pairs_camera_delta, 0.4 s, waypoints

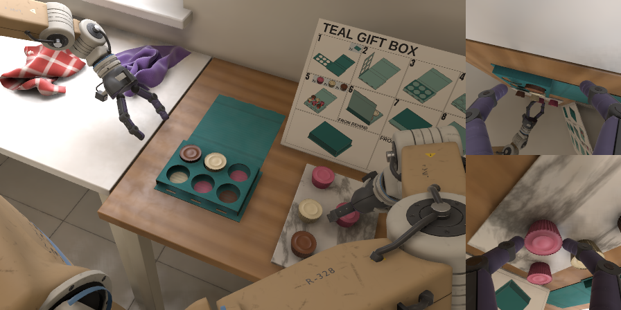R 238 117 802, -18 39 90, -92 25 -29, 48, tips 0 -33 146, 0 32 146. L -191 -73 924, 58 79 20, 35 -47 81, 93, tips 0 55 146, 0 -55 147. Base. Camera 710, 6 -65 -76

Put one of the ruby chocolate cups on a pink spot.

R: position x=-3 y=-19 z=-17 rotation rx=+0.0 ry=+0.1 rz=+0.0 grip=-20 thumb thumb_x=+0 thumb_y=+18 thumb_z=-5 index index_x=+0 index_y=-26 index_z=-7 | L: position x=+0 y=+0 z=+0 grip=+1 thumb thumb_x=+0 thumb_y=+1 thumb_z=+0 index index_x=+0 index_y=+0 index_z=+0 | base forward=+0 left=+0 turn_left=+0.0
